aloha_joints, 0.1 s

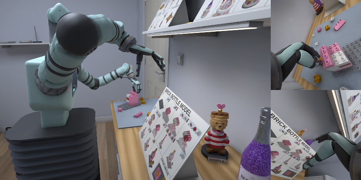R joints 121 87 -81 135 -148 123 -141, 412 -265 384, 16 -27 -95, 93 -27 24, 81, tips 13 -10 103, 18 89 104, 3 89 105. L joints 25 47 6 97 103 -105 0, 488 353 106, 0 0 -100, -68 73 0, 9, tips 13 -28 105, 18 -50 105, 4 -50 105. Torso joints 273. Base. Camera 228 -883 504, 19 94 -29, 98 -20 -2
[0.433, 0.823, 0.098, 1.691, 1.804, -1.825, -0.008, 0.12, 0.013, -0.028, 0.105, 0.018, -0.050, 0.105, 0.004, -0.050, 0.105, 2.117, 1.512, -1.413, 2.357, -2.582, 2.152, -2.456, 1.00, 0.013, -0.010, 0.103, 0.018, 0.089, 0.104, 0.003, 0.089, 0.105, 0.273, 0.000, 0.000, 0.000]

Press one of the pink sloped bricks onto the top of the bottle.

[0.437, 0.826, 0.097, 1.690, 1.808, -1.826, -0.005, 0.14, 0.013, -0.027, 0.105, 0.018, -0.052, 0.105, 0.004, -0.052, 0.105, 2.116, 1.512, -1.413, 2.356, -2.582, 2.151, -2.456, 1.00, 0.013, -0.010, 0.103, 0.018, 0.089, 0.104, 0.003, 0.089, 0.105, 0.273, 0.000, 0.000, 0.000]
